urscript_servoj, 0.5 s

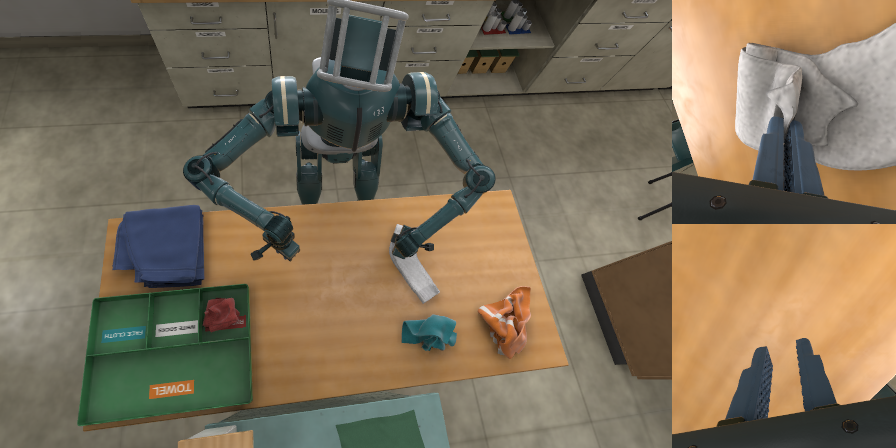R joints 73 55 -72 107 -98 96 -85, 445 -258 162, 0 0 -100, -71 -71 0, 22. L joints 82 30 -109 88 -82 91 -61, 391 184 39, -41 22 -88, 77 -43 -47, 3. Torso joints 415. Base. Camera 828 -223 1323, -37 12 -92, 12 99 8
servoj([1.2762, 0.9619, -1.2629, 1.8630, -1.7152, 1.6800, -1.4872]) # right
rq_move(204) # right
servoj([1.4290, 0.5201, -1.9090, 1.5320, -1.4386, 1.5813, -1.0727]) # left
rq_move(247) # left
set_torso([0.415])
set_base([0.000, 0.000, 0.0000])

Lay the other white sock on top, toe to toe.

servoj([1.4290, 0.5041, -1.9047, 1.5098, -1.4332, 1.5875, -1.0786]) # left
rq_move(255) # left
set_base([0.000, 0.000, -0.0004])
